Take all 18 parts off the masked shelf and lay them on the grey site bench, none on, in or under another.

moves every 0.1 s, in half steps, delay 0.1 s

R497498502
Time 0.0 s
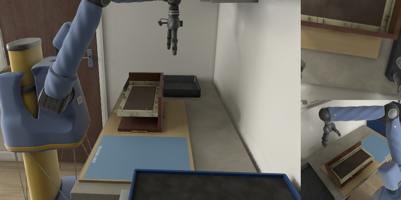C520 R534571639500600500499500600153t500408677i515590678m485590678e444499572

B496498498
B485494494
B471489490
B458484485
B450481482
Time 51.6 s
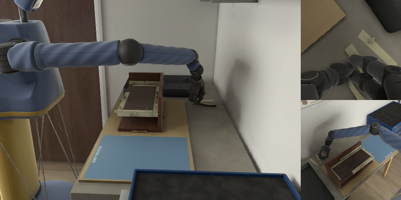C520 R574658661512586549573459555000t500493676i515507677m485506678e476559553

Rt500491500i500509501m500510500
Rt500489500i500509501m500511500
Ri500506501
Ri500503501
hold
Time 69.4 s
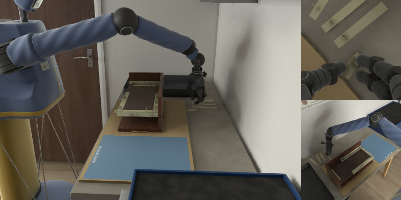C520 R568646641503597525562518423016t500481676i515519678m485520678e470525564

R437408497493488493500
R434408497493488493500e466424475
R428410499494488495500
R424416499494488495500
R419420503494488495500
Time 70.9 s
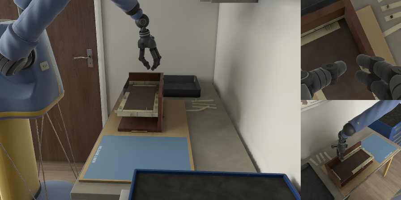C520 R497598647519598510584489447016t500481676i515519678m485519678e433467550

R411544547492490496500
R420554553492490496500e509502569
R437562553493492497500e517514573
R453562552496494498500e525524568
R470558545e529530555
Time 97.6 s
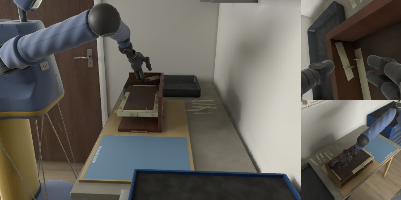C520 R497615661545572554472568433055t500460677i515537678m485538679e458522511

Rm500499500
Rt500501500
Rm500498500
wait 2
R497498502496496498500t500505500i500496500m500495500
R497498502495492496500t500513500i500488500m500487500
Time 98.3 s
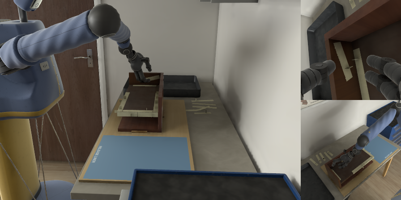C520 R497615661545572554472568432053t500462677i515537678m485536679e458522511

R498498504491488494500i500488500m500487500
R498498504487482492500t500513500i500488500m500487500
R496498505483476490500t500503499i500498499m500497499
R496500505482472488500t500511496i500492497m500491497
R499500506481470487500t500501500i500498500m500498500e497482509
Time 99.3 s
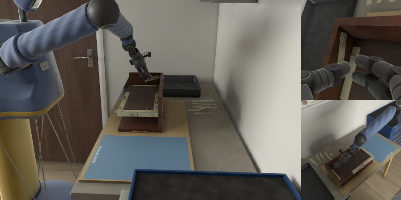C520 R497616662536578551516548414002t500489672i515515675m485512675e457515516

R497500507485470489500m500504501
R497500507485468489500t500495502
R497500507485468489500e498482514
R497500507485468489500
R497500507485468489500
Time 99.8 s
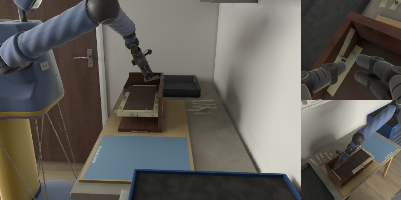C520 R497616663530582549546533417016t500480676i515518678m485518678e456510520

R497502507486468490500
R499502508486468490500
R499502508488468489500
R497500507489470491500
R497500507490474492500
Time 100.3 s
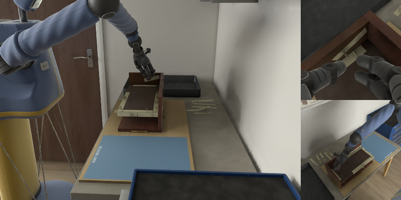C520 R496617665523586546571517432016t500480676i515518678m485518678e456506525

R499500506494482495500
R498500504496490498500
R497498502499494498500
R497498502
hold
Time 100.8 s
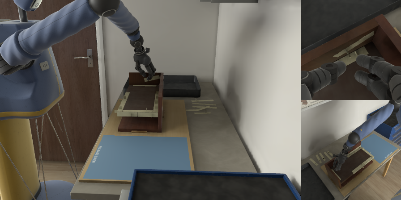C520 R496618665520587545582510443016t500480676i515518678m485518678e456505527

hold
R499504506t500504500i500496500m500497500
R500510510t500505499i500496499m500497499
R501518516t500503500i500497500m500498500e510510518
R504522519t500505498i500496498m500496499
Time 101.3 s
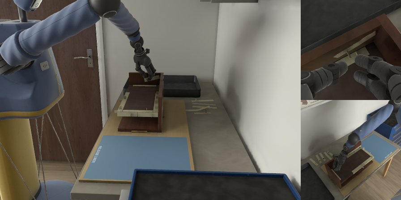C520 R496619666520587545582511443010t500484676i515515678m485516677e457506528

R504522519t500510496i500492497m500492498
R503520518t500501500i500499500m500500501
R501514512t500503500i500498500m500498500
R500508507t500494503i500504502m500503502
hold
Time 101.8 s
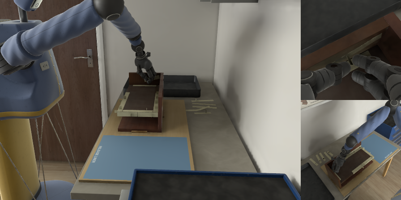C520 R498625670520587545582511443002t500488675i515512677m485513677e460509533

hold
Rm500501500
hold
Rt500504500i500497500m500495500
R498498504t500505500i500496500
Rt500505500i500496500m500495500
Rt500505500i500496500m500495500
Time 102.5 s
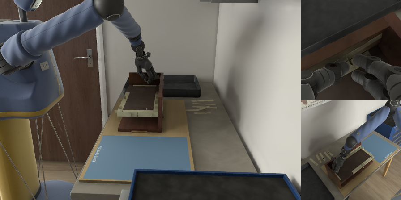C520 R498625670520587545582511443000t500488677i515511678m485510678e460509533

Rt500501500i500499500m500499500
Rt500506498i500496499m500495498
R498500504t500513493i500491496m500490495
Rt500521489i500485493m500484492
Rt500518490
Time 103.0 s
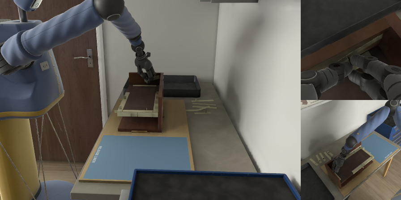C520 R498625671520587545582511443000t500494675i515507677m485505677e460509533

R498498504t500512494i500490496m500490496
hold
Rt500512494m500489496
Rm500489495
Rt500513493i500489495m500488495
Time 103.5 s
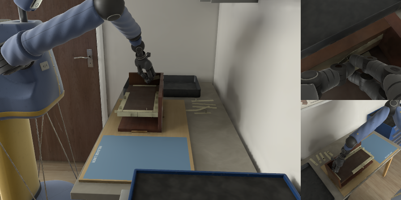C520 R498625671520587545582511443000t500495675i515507677m485505677e460509533

Rt500515492i500488495m500487494
Rt500517491i500486494m500486493
Rt500519490i500485493m500484492
hold
hold
Ri500484493
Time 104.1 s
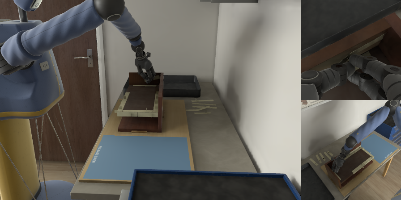C520 R498625671520587545582511443000t500496674i515506677m485504677e460509533

R500498503
R502498503
R504496502t500518489
R504496499
R508496497
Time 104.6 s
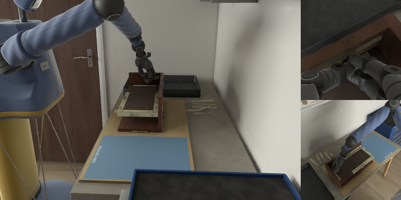C520 R498625670520587545582511443000t500496674i515506677m485504677e460509533

R508496490
R507496483t500514493i500489495m500488495
R510494476
R512494475t500513493
R509494474t500511495i500491496m500490496
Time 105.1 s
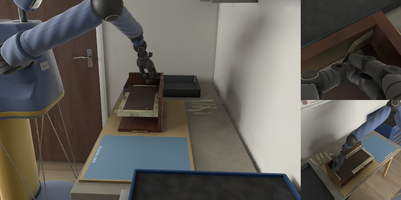C520 R501624666520587545582511443000t500496675i515505677m485505677e459509530

R508492473t500510495i500492496m500491496
R507486471
R504478471t500509496i500493497m500492497
R501462473m500492496e480480475
R500452478
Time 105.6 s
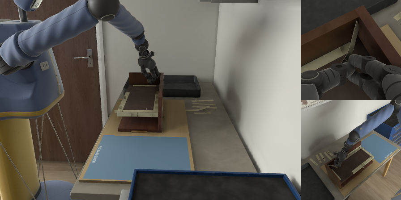C520 R503621658520587545582511443000t500496675i515505677m485505678e456508522

R499454488t500520489i500484492m500482491
R498468497
R500482500t500506497i500495497m500494497
R498494501498500501500t500503498i500496498m500496498
Rt500504498
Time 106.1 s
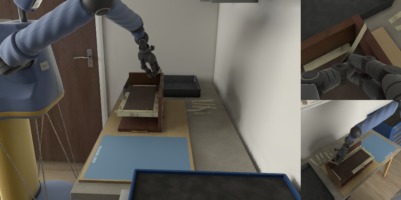C520 R503613655520587545582511443000t500496675i515506677m485505677e452503518

Rt500520489i500483492m500482492
R500496503t500518490i500485493m500484492
R504488499t500514492i500488494m500487494
R512478496t500511494i500491495m500489495
R528464491494502499500t500510495i500492496m500491496
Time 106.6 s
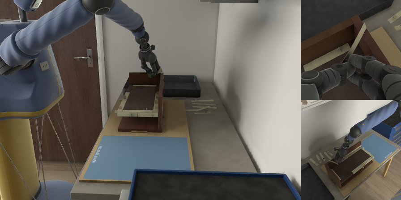C520 R505610654520587545582511443000t500496675i515505677m485504677e451502518

R543456482490502500500t500509496i500493497m500492497
R562458469487502499500t500508497
R575466457484502499500t500507497i500494498m500493497e491470526
R581482448482504498500e495474535
R583496447480504499500m500493497e504482541
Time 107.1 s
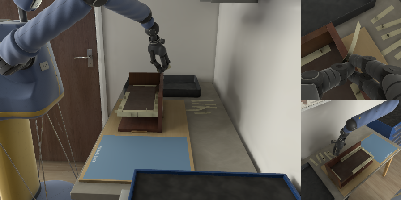C520 R522602644521592534580504441000t500496675i515506678m485504678e448494524

R583512444479504498500t500506497i500494497e512494545
R583522444479504498500e516500547
R579534445479504498500e520510550
R577540446481504497500i500495498m500494497e523514554
R573546451481504497500e526520555
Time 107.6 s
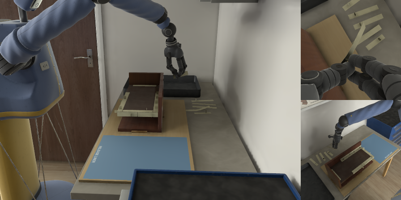C520 R542608629522596518579494439000t500496675i515506677m485504678e451493534

R572552452478504496500
R571560455478504496500
R569564459479504495500
R562570464481504497500
R559574466481504497500
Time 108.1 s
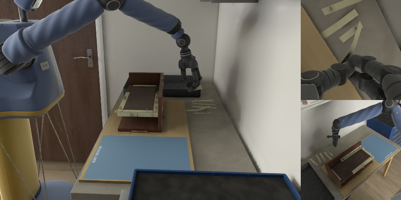C520 R564626615523597499577481439000t500496675i515506678m485504678e460503552

R552574476485504496500
R543574482489502495500
R530574487492502496500
R515568494
R499562498
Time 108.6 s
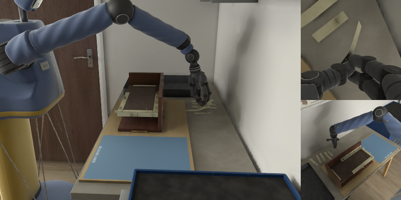C520 R574644609524597490575475439000t500496675i515506678m485504678e466515561

R487556499
R483546500
R486534500
R487522502
R491512501
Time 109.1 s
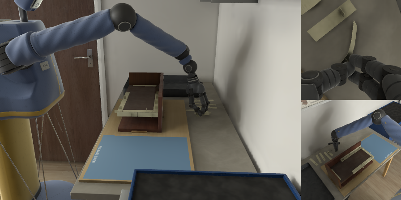C520 R571657609525596490575474439000t500496675i515506678m485504678e469523560

hold
hold
hold
hold
R498496504500504500500
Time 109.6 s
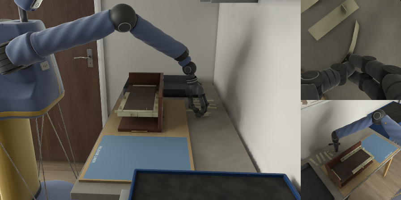C520 R571658609525596490575474439000t500496675i515506678m485504678e469523560

R498496504500510500500
R496494505500518500500
R495494506500524500500
R493494507498528501500
R494496509498532501500
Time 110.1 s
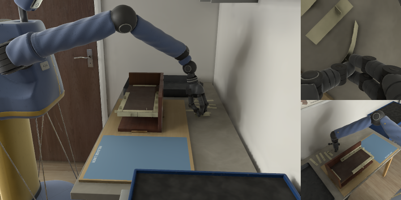C520 R570657609523596487565474428000t500496675i515506678m485504678e470524562

R497496509500532500500
R496500508500530500500
R495502506497530500500e509540523
R496502508497528500500e512550521
R497502507498520501500e510544518
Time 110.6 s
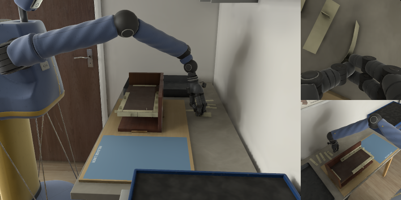C520 R569658611518596480542474413000t500496675i515506678m485504678e472530568

R498500504500512500500
R497498502499506498500
hold
hold
hold
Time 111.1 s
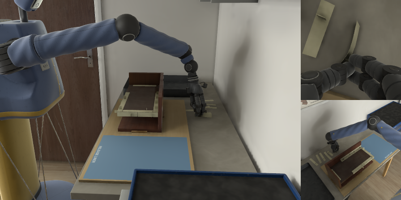C520 R569658611517596478535474410000t500496675i515506678m485504678e473534569

Rt500503499i500497499m500497499
Rt500499500i500499500m500499500
Rt500498500i500502500m500502500
Rt500497500i500503500m500503500
Rt500496500i500504500m500504500
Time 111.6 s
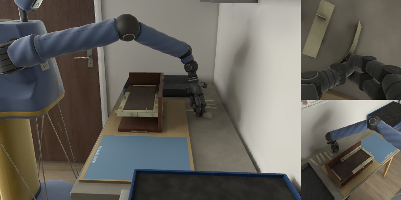C520 R569658611517596478535474410000t500494675i515508678m485505678e473534569

Rt500492500i500508499m500509500
Rt500489501i500512500m500511500
Rt500490501i500508500
hold
Rm500503500
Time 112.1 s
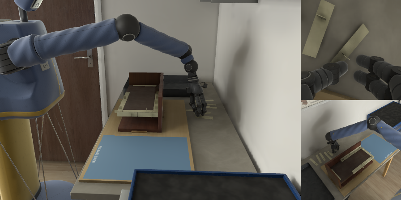C520 R569658611517596478535474410014t500481676i515518678m485517678e473534569

hold
R498496501t500499500
R497492502
R495488503
R491482504
R486474505
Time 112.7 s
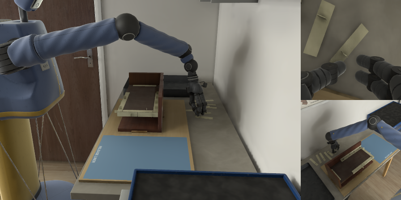C520 R569657612517596478535474410016t500480677i515518678m485518678e472533569

R480462507501496502500
R472452509500492503500
R466440511500488503500
R460428516501482504500
R451416517501478504500
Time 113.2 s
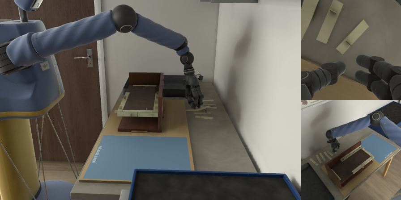C520 R561643614517597480543475414016t500480677i515518678m485519678e469521563

R444412522500474507500
R438408523500472507500
R436410527500470507500
R431412531500470507500
R428418533500470507500
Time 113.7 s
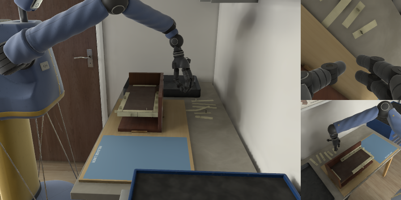C520 R545620620517597485565477428016t500480677i515518678m485519678e459501557

R423424539499470506500
R419432544501470504500e465444495
R416442551502468506500
R414456555500470507500
R414474562499470506500
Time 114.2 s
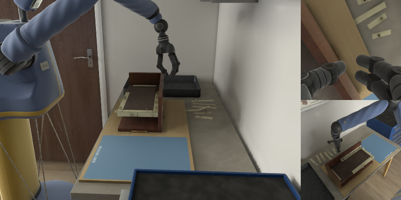C520 R524603633517598490584480450016t500480677i515518678m485519678e450485554

R416492568501470504500
R421512572501470504500
R428530575501470504500
R441546576502474503500
R457556571501480502500
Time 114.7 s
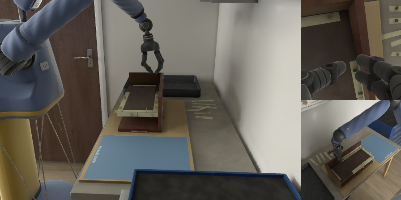C520 R506606649517598495594482472016t500480677i515518678m485519678e448483559

R472558561501486502500
R484550547
R493536532
R495524521
R498510511
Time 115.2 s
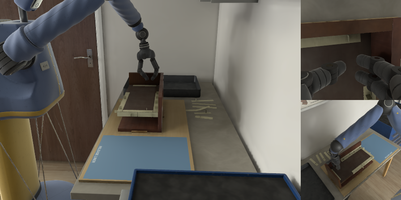C520 R501620663517599496596483479016t500480677i515518678m485519678e454491570

R499502506500498500500
hold
hold
hold
R499504506t500501500
R500510510t500506498i500496499m500496499
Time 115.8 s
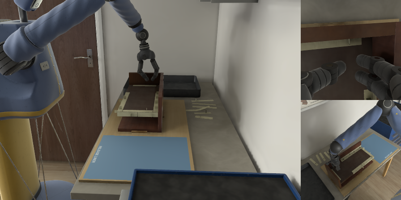C520 R501621663516599497597483480016t500480677i515518678m485519678e454492571

R501518516t500503500i500497500m500497500
R502524520t500505498i500496499m500497499
R503526522t500511496i500491497m500492497
R505524521t500501500i500499500m500499500
R503522518t500505499i500496499m500496499
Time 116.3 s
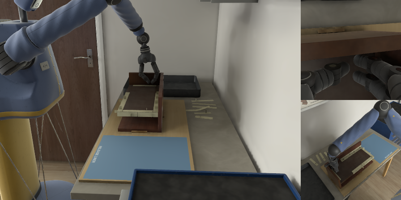C520 R502627668516599496597483480000t500490673i515511676m485512676e457497576

R501518516t500495503i500503502m500503502
R501510512t500502500i500498500m500498500
R500504507t500495502i500503502m500502502
Ri500502501
Rm500502501
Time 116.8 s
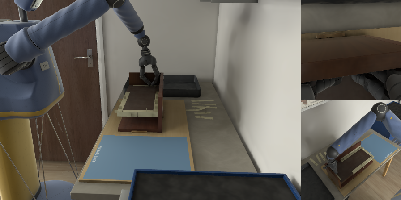C520 R503631670516599497597483480005t500486676i515513678m485514678e458499579

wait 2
R498500501t500504501i500495500m500495500
hold
Ri500495500m500495500
Rt500501500i500499500m500499500
Rt500507497i500494498m500494498
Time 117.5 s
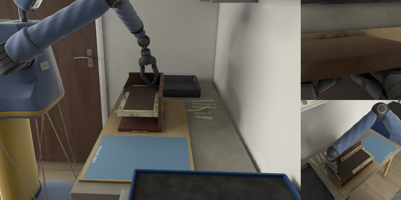C520 R503630670516599497597483480000t500489677i515510678m485510678e458499579

R497500502t500515493i500488495m500488495
R498500504t500523487i500481491m500482491
Rt500519490i500484492m500487494
Rt500519490i500483492m500488494
Rt500520489i500482491m500488494
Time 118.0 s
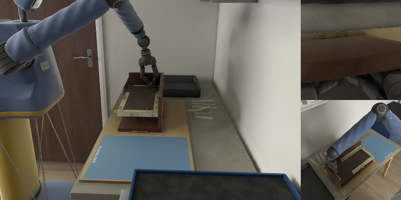C520 R503631670516599497597483480000t500493675i515508677m485502675e458499579

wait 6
R498498504
hold
R495496503
R492496503
R490494502
R487488502t500518490i500480490
R484482501
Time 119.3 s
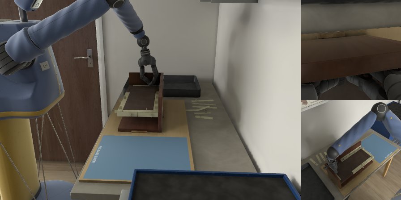C520 R502630670517599497596483480000t500494675i515509678m485503675e458498579

R484476501
R483472500
R479472498
R479472498
R483470497500500500500
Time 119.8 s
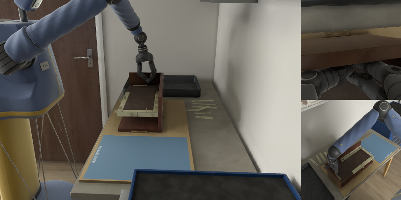C520 R498624670517598497596483480000t500494675i515509677m485503675e456495577

R485470496
R482470495
R482468498e488480496
R481464501t500518490i500485493e486478498
R478458503i500487494e483476497
